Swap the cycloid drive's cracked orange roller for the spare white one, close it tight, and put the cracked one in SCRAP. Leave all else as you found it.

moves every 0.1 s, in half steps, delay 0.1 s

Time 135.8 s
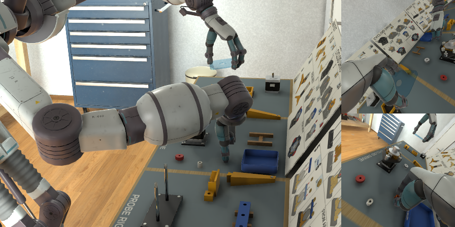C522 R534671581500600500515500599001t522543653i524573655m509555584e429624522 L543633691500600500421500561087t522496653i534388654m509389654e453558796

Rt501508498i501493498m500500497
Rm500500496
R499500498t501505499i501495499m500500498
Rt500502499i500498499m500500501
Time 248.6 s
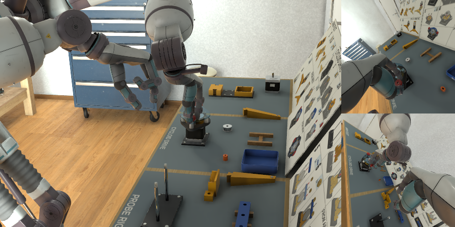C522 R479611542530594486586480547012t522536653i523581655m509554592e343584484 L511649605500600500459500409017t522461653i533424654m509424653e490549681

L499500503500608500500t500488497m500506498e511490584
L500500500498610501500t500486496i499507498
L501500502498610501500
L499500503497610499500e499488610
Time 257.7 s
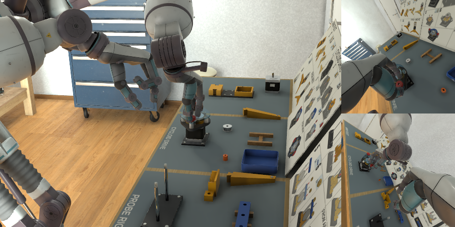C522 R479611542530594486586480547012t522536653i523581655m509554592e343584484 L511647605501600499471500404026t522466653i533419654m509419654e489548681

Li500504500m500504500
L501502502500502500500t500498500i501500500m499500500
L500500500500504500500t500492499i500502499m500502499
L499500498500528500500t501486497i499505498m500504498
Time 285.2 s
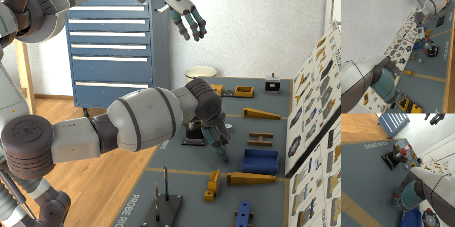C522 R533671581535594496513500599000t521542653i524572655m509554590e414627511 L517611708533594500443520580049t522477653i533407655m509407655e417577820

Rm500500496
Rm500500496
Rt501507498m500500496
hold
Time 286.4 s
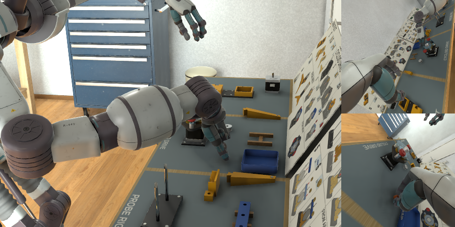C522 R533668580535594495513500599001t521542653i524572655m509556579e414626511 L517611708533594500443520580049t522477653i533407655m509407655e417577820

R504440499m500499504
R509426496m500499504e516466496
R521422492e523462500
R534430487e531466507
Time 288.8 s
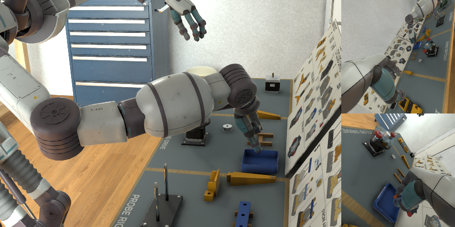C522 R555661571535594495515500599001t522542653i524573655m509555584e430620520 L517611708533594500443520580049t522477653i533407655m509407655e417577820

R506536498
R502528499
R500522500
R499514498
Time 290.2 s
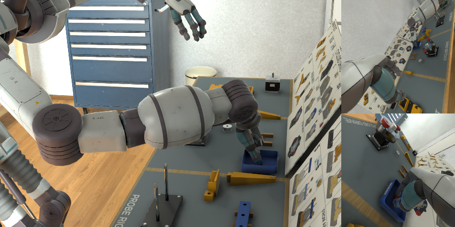C522 R556670571535593495515500599003t521540653i524573655m509555584e430625522 L517611708533594500443520580049t522477653i533407655m509407655e417577820

Ri500502500
Rt500495500i499507500
Rt500492500i498513500m500499504
Ri498514500m500498505
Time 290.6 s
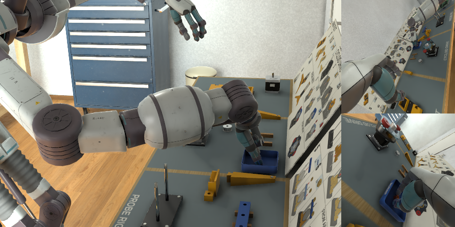C522 R556670571535594495515500599008t521537653i524576654m509555584e430625522 L517611708533594500443520580049t522477653i533407655m509407655e417577820

Ri499511500m500498505
Rt500499500m500500503
Rm500501502
Rt500503500i500499500m499501502
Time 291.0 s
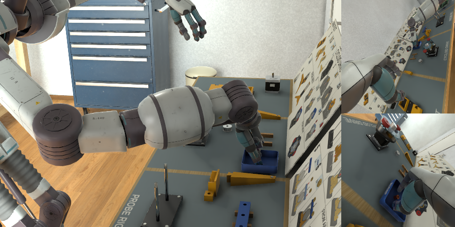C522 R556670571535594495515500599019t521532653i522589654m509553591e430625522 L517611708533594500443520580049t522477653i533407655m509407655e417577820

Rt500504499i500496499m500501499
Ri500496500m500500497
Rm500500496
Rm500500497
Rt500501500i500498500m500500497
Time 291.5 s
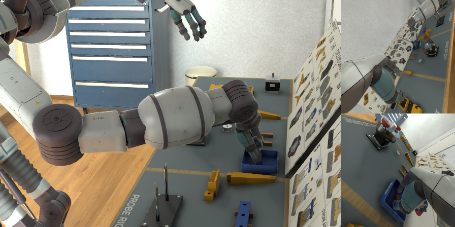C522 R556670571535594495515500599013t521536652i522586654m509554588e430625522 L517611708533594500443520580049t522477653i533407655m509407655e417577820

R500498500t500502500i500497499m500500497
R500494500t500503500i500496499m500500496
R500484500t500495501i500500501m500500503
R500472500
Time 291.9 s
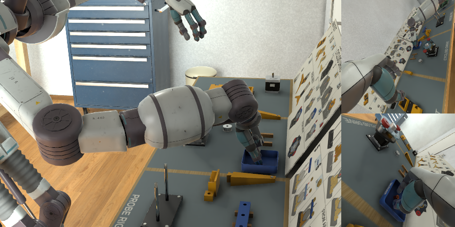C522 R556669571535594495515500599010t522538652i523583654m509554584e430624522 L517611708533594500443520580049t522477653i533407655m509407655e417577820

R498460501 L500500500
R494448500t500495500i500503499m500500503e502472489
R487436501t500493500i499506499m500500503e498466484
R484420502t500490500i499509500m500500503
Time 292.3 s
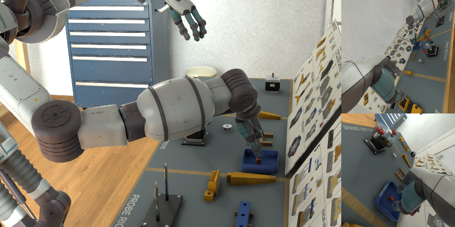C522 R555661571535593494515500599017t521532653i523585655m509554589e430621520 L517611708533594500443520580049t522477653i533407655m509407655e417577820

R480412503t500489500i499511500m500500503
R477408502i499508500m500501502
R476408505t500495500
R480420503e499462485
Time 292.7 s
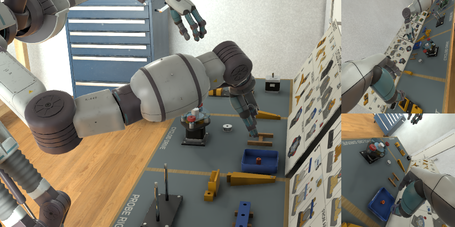C522 R551642572536593494515500599035t521520653i522597654m509554593e429613516 L517611708533594500443520580049t522477653i533407655m509407655e417576820

R484436502
R490460502
R496482501
R500494500
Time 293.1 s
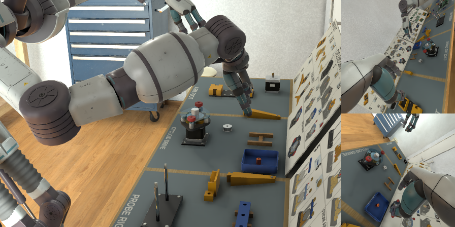C522 R547628572535593494515500599038t521518653i521598654m509555593e428607514 L517611708533594500443520580049t522477653i533407655m509407655e417576820

hold
hold
hold
hold
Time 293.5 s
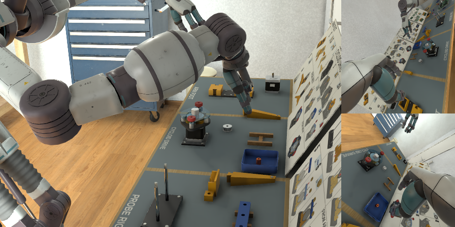C522 R547627572535593495515500599038t521518653i521598654m509555593e428607514 L517611708533594500443520580049t522477653i533407655m509407655e417576820

hold
hold
hold
hold
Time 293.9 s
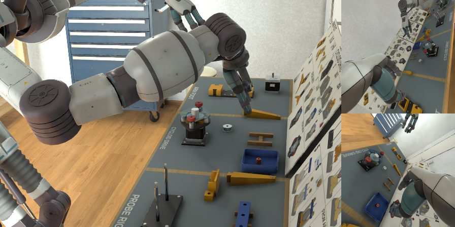C522 R547627572535594495515500599038t521518653i521598654m509555593e428607514 L517611708533594500443520580049t522477653i533407655m509407655e417576820

hold
hold
hold
hold
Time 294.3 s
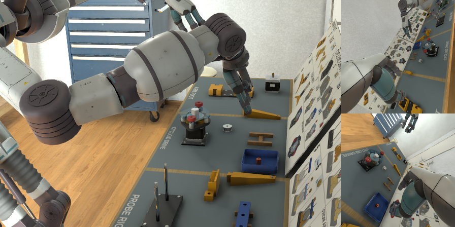C522 R547627572535594495515500599038t521518653i521598654m509555593e428607514 L517611708533594500443520580049t522477653i533407655m509407655e417576820

done
